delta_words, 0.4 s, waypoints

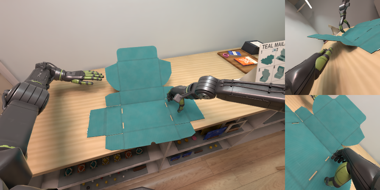R 160 484 401, 0 100 0, -42 0 91, 63, tips 15 8 124, 21 86 125, 4 86 125, -12 87 122, -27 89 109. L -310 497 535, 39 92 9, -89 40 -21, 30, tips 55 -103 75, 26 -143 97, 4 -154 102, -18 -145 97, -40 -123 85. Base. Head 12 46. Camera 1380, 0 72 69, 100 0 0

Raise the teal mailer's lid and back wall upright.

R right 36 away 8 ccw 4 open 3t500498500i500501500m500501500r500500500l500500500 L right 17 down 3 away 2 tipaway 0 open 1t500500500i500500500m500500500r500499500l500500500 B500500500 E500500
